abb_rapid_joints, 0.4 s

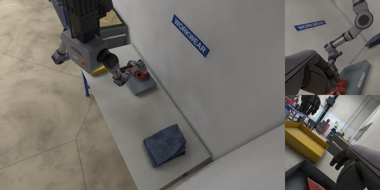R joints 15 1 84 60 -85 -77, 493 -93 930, 7 38 -92, 18 90 39, 67, tips 15 6 124, 24 88 126, 5 88 125, -14 88 122, -36 84 111. L joints -27 19 127 86 -58 -72, 305 110 1002, 26 -58 -77, -31 71 -64, 0, tips 14 -49 122, 21 -54 125, 5 -50 125, -11 -51 121, -29 -52 109. Torso joints 607. Base. Camera -660 -906 2415, 52 26 -81, 62 -77 16
T_ROB_R: MoveAbsJ [14.8,1.3,83.8,59.9,-84.9,-76.6], vmax, fine, tool0;
T_ROB_R: g_MoveTo 67.2;
T_ROB_R: Set_thumb [15.2,5.9,124.4];
T_ROB_R: Set_index [24.3,88.2,125.5];
T_ROB_R: Set_middle [5.0,88.0,125.0];
T_ROB_R: Set_ring [-14.5,88.4,121.6];
T_ROB_R: Set_little [-35.8,83.8,110.6];
T_ROB_L: MoveAbsJ [-27.2,19.5,127.2,86.2,-58.4,-71.6], vmax, fine, tool0;
T_ROB_L: g_MoveTo 0.0;
T_ROB_L: Set_thumb [14.1,-49.0,121.9];
T_ROB_L: Set_index [21.0,-54.0,125.2];
T_ROB_L: Set_middle [5.0,-49.9,125.0];
T_ROB_L: Set_ring [-11.1,-50.9,121.3];
T_ROB_L: Set_little [-29.1,-52.0,109.2];
Set_torso [607.4];
Set_base [0.0,0.0,0.0];

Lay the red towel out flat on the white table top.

T_ROB_R: MoveAbsJ [14.0,1.1,82.5,61.7,-82.7,-78.3], vmax, fine, tool0;
T_ROB_R: g_MoveTo 66.8;
T_ROB_R: Set_thumb [14.6,5.5,124.4];
T_ROB_R: Set_index [24.2,88.5,125.3];
T_ROB_R: Set_ring [-14.6,88.7,121.7];
T_ROB_R: Set_little [-36.9,88.3,109.5];
T_ROB_L: MoveAbsJ [-27.2,19.5,127.2,86.3,-58.4,-71.6], vmax, fine, tool0;
T_ROB_L: Set_thumb [20.0,-76.1,105.9];
T_ROB_L: Set_index [19.9,-34.9,115.9];
T_ROB_L: Set_middle [5.0,-40.5,119.4];
T_ROB_L: Set_ring [-10.8,-51.0,121.3];
T_ROB_L: Set_little [-29.2,-52.0,109.2];
Set_base [-0.1,-0.1,0.0];
